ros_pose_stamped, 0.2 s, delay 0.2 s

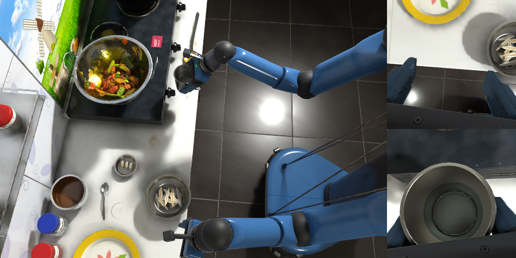R 684 -268 135, 64 10 -77, 14 -99 0, 79. L 629 327 234, 43 9 -90, -9 -99 -14, 94. Camera 568 379 1278, 5 -37 -93, -100 -9 -2
right_pose: {position: {x: 0.6838, y: -0.2679, z: 0.1346}, orientation: {x: -0.937, y: -0.066, z: -0.341, w: 0.027}}
right_gripper: {position: 0.0794}
left_pose: {position: {x: 0.6293, y: 0.3272, z: 0.2338}, orientation: {x: -0.973, y: 0.061, z: -0.216, w: 0.059}}
left_gripper: {position: 0.0940}

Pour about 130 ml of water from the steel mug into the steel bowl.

right_pose: {position: {x: 0.6859, y: -0.1718, z: 0.1434}, orientation: {x: -0.923, y: -0.177, z: -0.335, w: 0.066}}
right_gripper: {position: 0.0696}
left_pose: {position: {x: 0.6289, y: 0.3275, z: 0.2339}, orientation: {x: -0.973, y: 0.061, z: -0.217, w: 0.059}}
